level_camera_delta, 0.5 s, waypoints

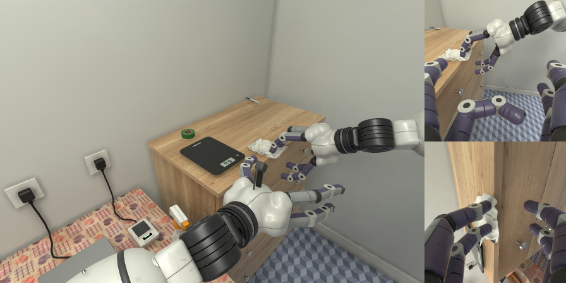R 267 532 777, -60 55 58, 40 84 -38, 68, tips 30 -19 235, 29 75 234, -29 96 235, -29 -20 235. L 201 445 495, 63 24 74, 77 -7 -64, 202, tips 29 125 233, 29 -117 234, -29 35 156, -29 117 235. Camera 1485, -1 52 85, 100 2 0

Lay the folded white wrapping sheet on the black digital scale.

R506500492503504504499t500501500i500501499m500500500r500502500 L499501500500500500500i500501501m500500501r500500500
